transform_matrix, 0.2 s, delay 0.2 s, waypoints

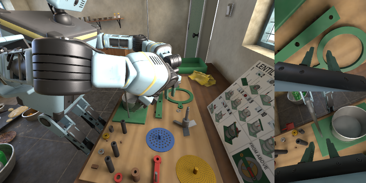R 432 -126 913, -61 11 -79, 18 98 0, 36. L 590 73 846, 0 0 -100, 76 65 0, 38. Base. Camera 555 -554 1265, -21 83 -52, 98 20 -9
right matrix: -0.773 0.176 -0.609 0.432 0.137 0.984 0.110 -0.126 0.619 0.002 -0.785 0.913; gripper: 0.036
left matrix: -0.646 0.764 -0.003 0.590 0.764 0.646 0.001 0.073 0.003 -0.001 -1.000 0.846; gripper: 0.038
base: 0.000 0.000 0.000

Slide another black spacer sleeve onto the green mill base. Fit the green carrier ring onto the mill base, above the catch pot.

right matrix: -0.774 0.171 -0.609 0.414 0.133 0.985 0.107 -0.203 0.618 0.002 -0.786 0.909
left matrix: -0.639 0.769 -0.001 0.591 0.769 0.639 0.001 0.073 0.001 0.000 -1.000 0.846
